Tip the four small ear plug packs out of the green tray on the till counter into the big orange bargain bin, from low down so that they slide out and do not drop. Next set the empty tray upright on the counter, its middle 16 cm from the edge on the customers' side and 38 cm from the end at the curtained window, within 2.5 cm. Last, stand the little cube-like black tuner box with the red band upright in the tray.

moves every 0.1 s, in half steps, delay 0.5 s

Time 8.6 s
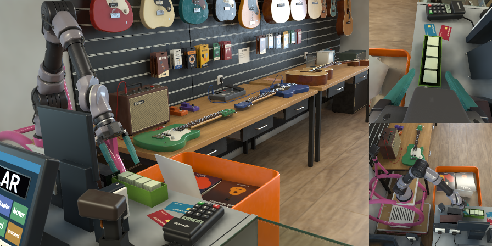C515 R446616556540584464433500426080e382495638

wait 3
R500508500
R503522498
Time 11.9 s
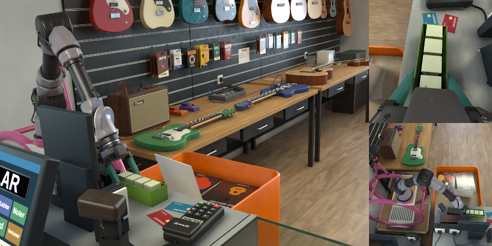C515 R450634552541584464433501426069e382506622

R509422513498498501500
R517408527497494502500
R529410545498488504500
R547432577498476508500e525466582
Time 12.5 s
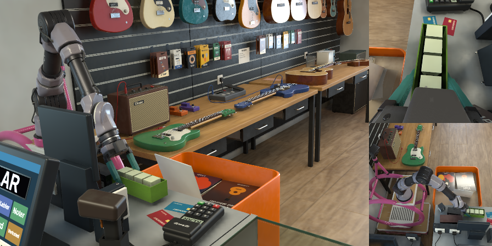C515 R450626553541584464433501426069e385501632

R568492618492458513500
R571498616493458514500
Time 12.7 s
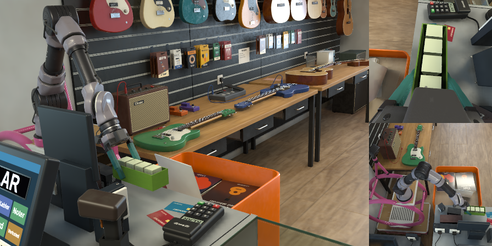C515 R452617556541584464435499424069e387496640

R575498616492456513500
R575504616490454511500
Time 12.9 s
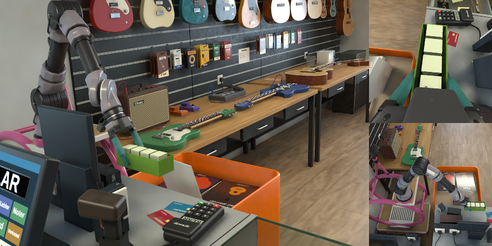C515 R458611564541585468443497418069e390493648

R570510619488452508500
R569522617487450506500
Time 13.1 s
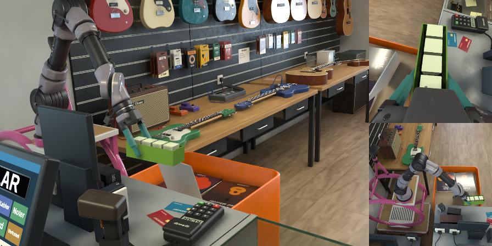C515 R465610576541587472456492410069e392492654

R570530614487448502500
R572542611483446499500
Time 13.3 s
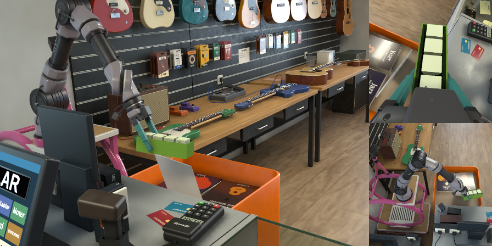C515 R472610588541588476471488405069e394492659

R570550604482444498500
R570558604481442496500
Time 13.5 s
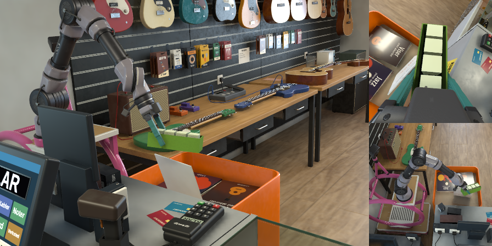C515 R480611600541589480488483402069e397492662

R567560599481444493500
R564560599482444490500
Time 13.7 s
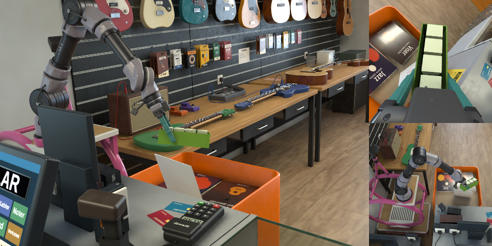C515 R487614612543589483507478403069e399493663

R559558595483444492500
R551550582484452494500
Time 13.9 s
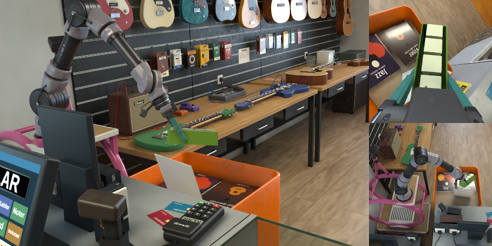C515 R497620626547588488531471409069e404496662

R540540569487462494500
R527528549491472494500
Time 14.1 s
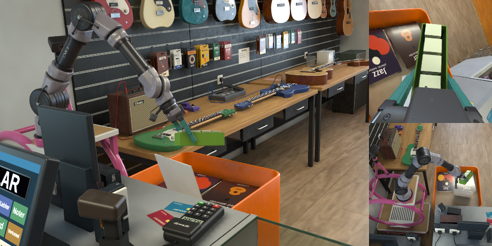C515 R502625634549586490544466417069e408500660

R517518530495482496500
R507508514496490498500
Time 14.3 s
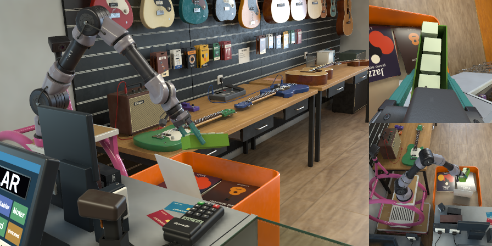C515 R509632644553584495558459430069e414506657

hold
hold
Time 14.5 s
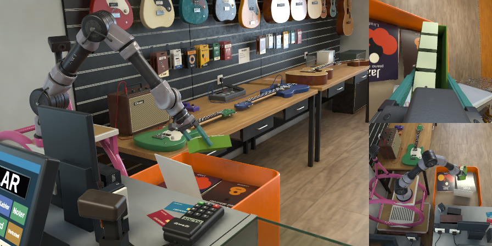C515 R514637653555584500569455443069e418510657

hold
R498496501
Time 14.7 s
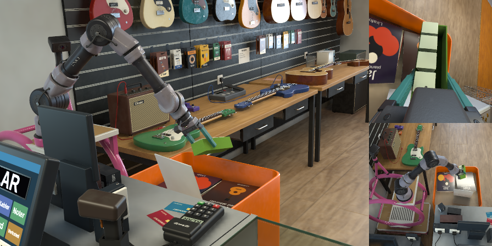C515 R517641657556583502573452451069e420512656

hold
R497496499
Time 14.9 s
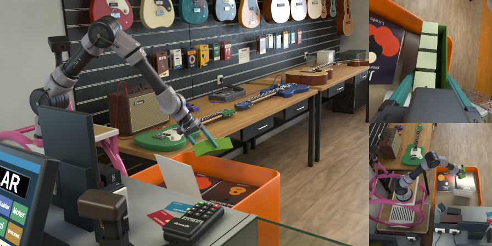C515 R517641658557582503574451454069e420513656

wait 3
R499504503497498495500
R502514503490496492500
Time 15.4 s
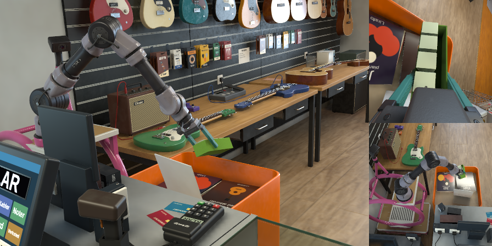C515 R517641658557582503574451453069e420513656

R501528504481494486500e523516516
R502536506474490479500
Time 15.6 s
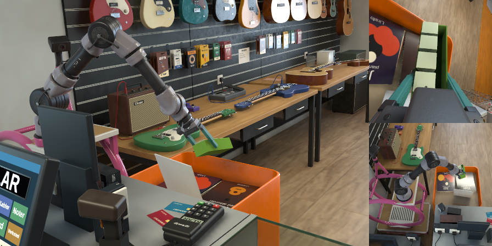C515 R517641658557582503574451453069e420513656

R502548503465488472500
R504554507460486469500
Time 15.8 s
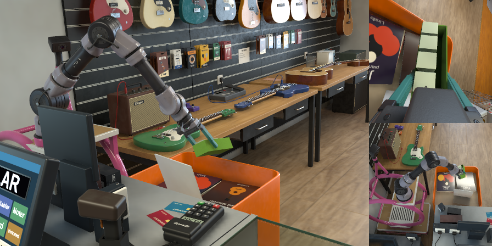C515 R517642658557582502573450454069e421513656

R504552509459486467500
R501546509459486467500
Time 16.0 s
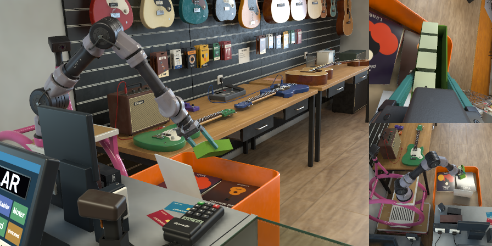C515 R518645658561579499572444459069e423514658

R500538512462484467500e553582518
R498534516462482467500e548588507
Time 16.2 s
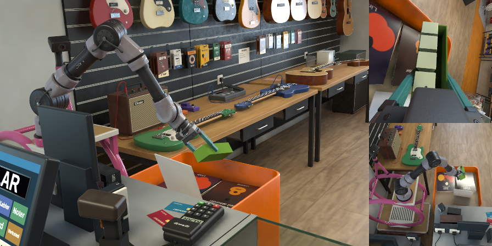C515 R518651658570571491566430473069e427518660

R497528514462482467500e542590502
R496522517465482468500
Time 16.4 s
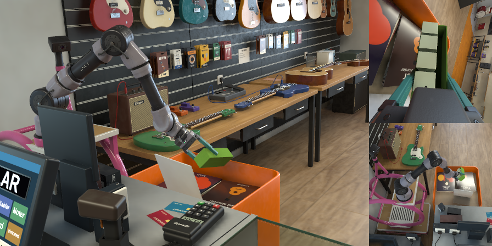C515 R519656659577563486561422483069e433525664

R496518517468482469500
R495514518468482469500
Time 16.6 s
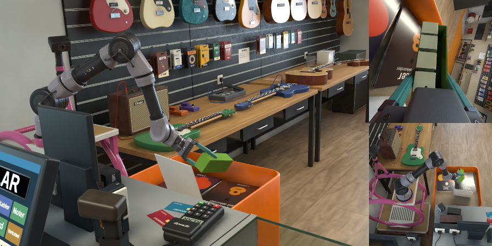C515 R519660660584551483552415498069e439534667

R493510519466482470500
R492504517468482473500
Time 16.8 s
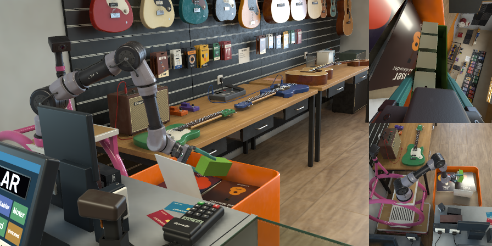C515 R519663661590539483542410513069e443543667

R491498515471482474500
R491492515472482475500
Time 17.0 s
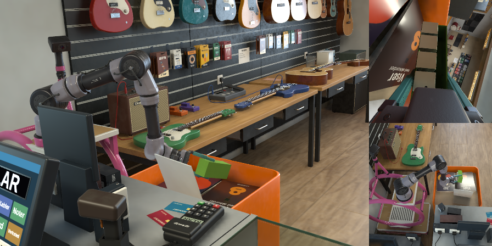C515 R519666663596524486527408529069e447552667

R491490515474482479500
R492488517475484480500
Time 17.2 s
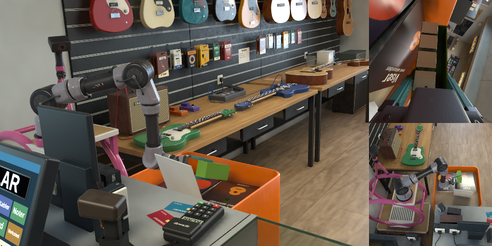C515 R518667665598515489519410538069e449561666

R493488514476484482500
R494490516477486484500
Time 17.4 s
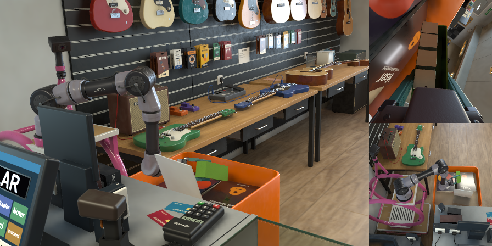C515 R518667666600505494508413549069e450567665

R494488513479486485500
R494490513481486489500
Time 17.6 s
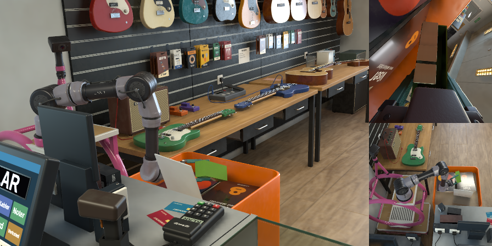C515 R517666668600497500498418557069e450571664

R494488513481488489500
R494488513483488489500
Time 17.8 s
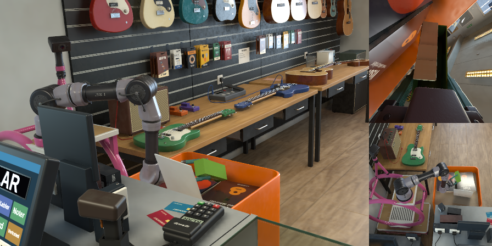C515 R516665669599491506489424564069e450574663

R495490510485490491500
R495492508487492492500
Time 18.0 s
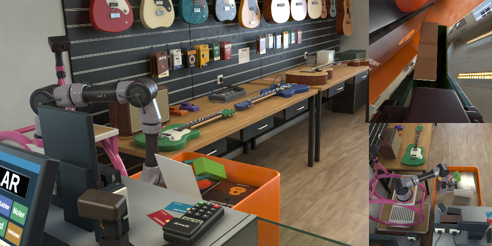C515 R516665671598487512482430569069e450576663

R496496505492494495500
hold
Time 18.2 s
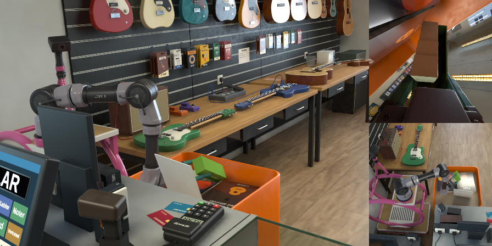C515 R515664672597484518476435573069e450577663

hold
hold
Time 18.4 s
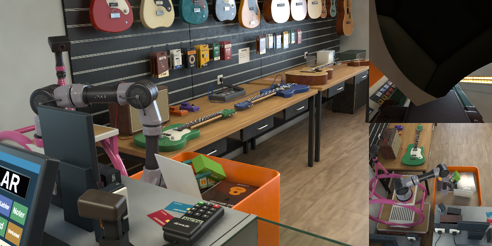C515 R515663673596482522471440575069e451577663

R505484497501504502500
R511470491505506504500
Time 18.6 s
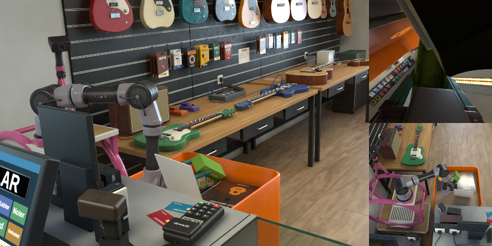C515 R515663674595481525469443576069e451578663

R518450484511510510500
R521438477520514516500
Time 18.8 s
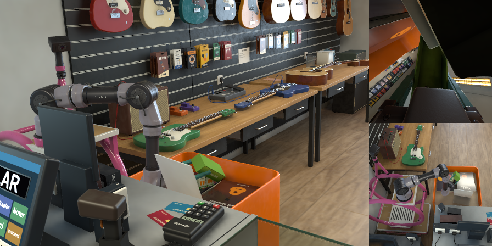C515 R515663674595481525468444576069e451578663

R518430476529520522500
R511436476537526531500
R505440478545530535500
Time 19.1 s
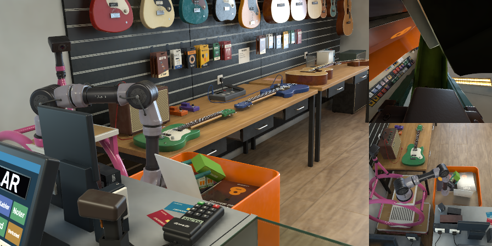C515 R516660673596482523471442576069e451575664

R503444479550532539500
R499448479549532542500
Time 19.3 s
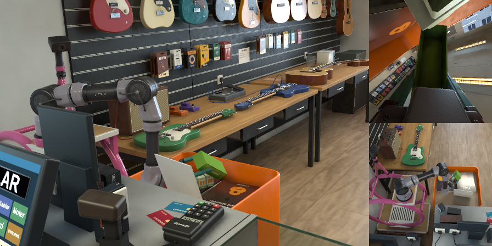C515 R518656671597485519476438575069e450566666

R497446481549532542500
R495448477550534539500
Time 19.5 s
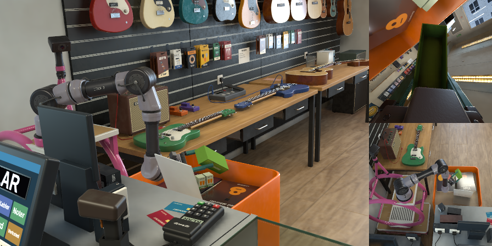C515 R519649668599492510487428568068e448554669

R491448475550534539500
R484448468551534538500
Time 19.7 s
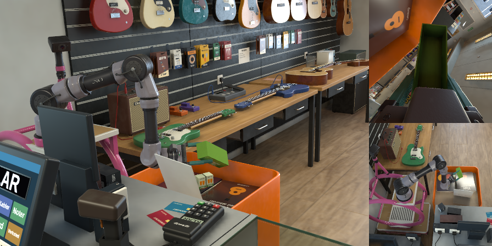C515 R520644666600505499504417556069e444541673

R477446460550536537500
R468448451549538535500
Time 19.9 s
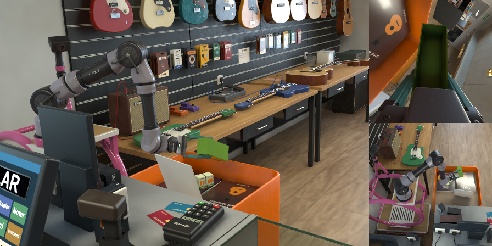C515 R520638663597521490523411539069e437527677

R461448447548540533500
R454448440548542530500
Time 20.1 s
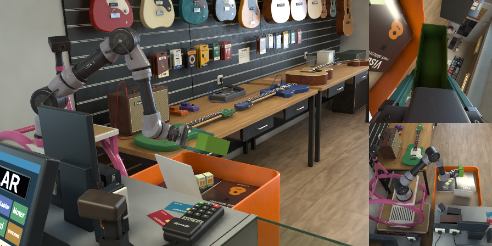C515 R519632660590540483543411513069e429515679

R450448437547544529500
R444448429546546527500
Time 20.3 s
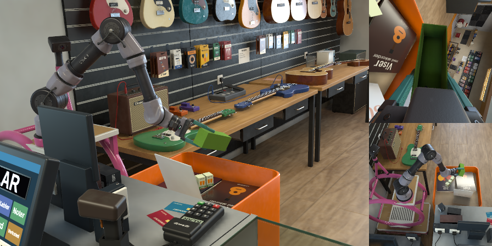C515 R518628657584551481552414497069e420506678

R443450423544546524500
R436456408542548520500e471486481
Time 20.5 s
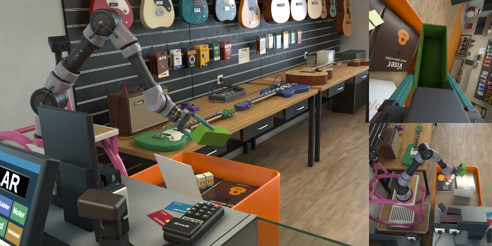C515 R515623652574564480560424475069e412499675

R431462397538550518500e481494479
R429470391533550514500
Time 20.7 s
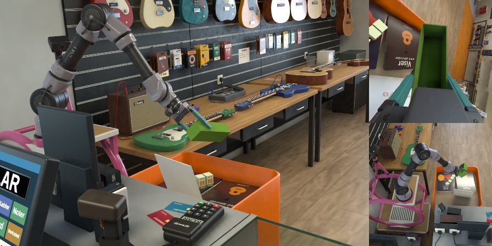C515 R510618645564575482562436453069e406495673

R426478386527552511500
R424486383522552507500
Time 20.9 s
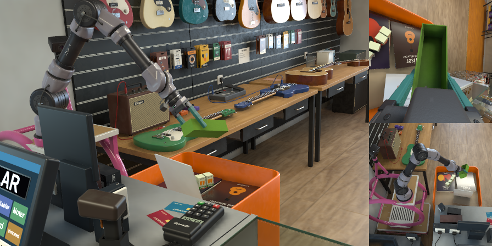C515 R504612638553583485558451434069e401493670

R423490381518550505500
R424498380512548504500
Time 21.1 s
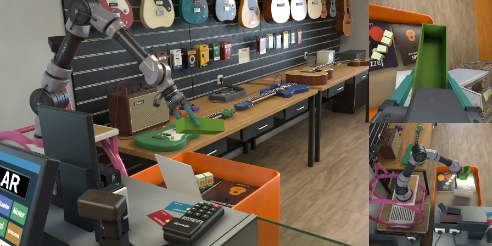C515 R497608628545589489548466419069e399492669

R430500381509546503500
R430504381508546502500e512520464
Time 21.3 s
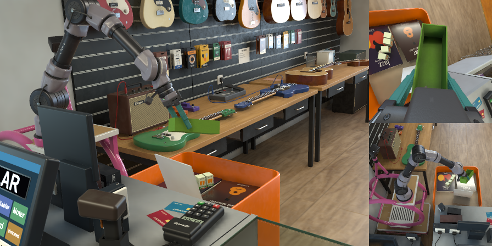C515 R490605617539592491533477408069e398492665

R427502380508548502500
R425500382508548502500
